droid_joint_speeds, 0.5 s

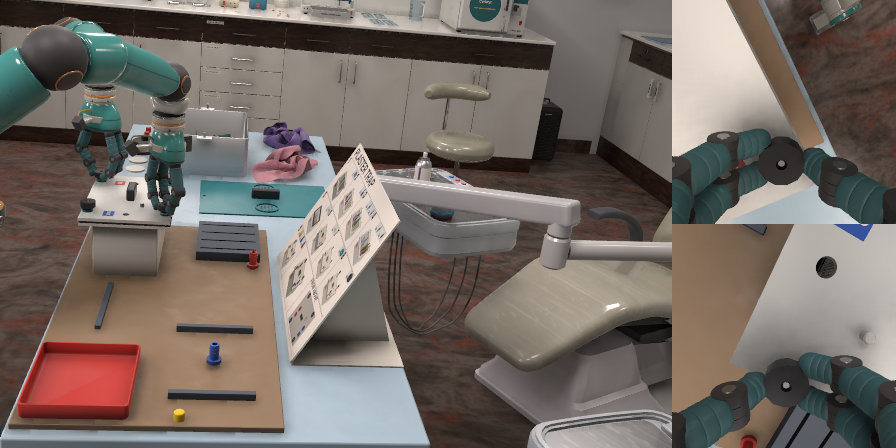R joints 154 31 -115 83 -41 70 123, 475 49 152, 0 0 -100, -50 87 1, 16, tips 0 -18 145, 12 17 146, -12 15 146. L joints 126 91 -73 137 -61 91 -134, 329 220 152, 0 0 -100, -87 49 0, 17, tips 0 18 145, 12 -16 146, -12 -16 146. Torso joints 405. Base. Camera 571 -1431 720, 14 92 -37, 99 -11 10

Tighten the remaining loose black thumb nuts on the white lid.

[0.00, 0.00, 0.00, 0.00, 0.00, 0.00, 0.00, 0.80, 0.000, -0.065, 0.028, 0.000, 0.057, 0.023, 0.000, 0.055, 0.022, 0.00, 0.00, 0.00, 0.00, 0.00, 0.00, -0.01, 0.80, 0.000, 0.066, 0.029, 0.000, -0.053, 0.021, 0.000, -0.054, 0.021, 0.000, 0.000, 0.000, 0.000]
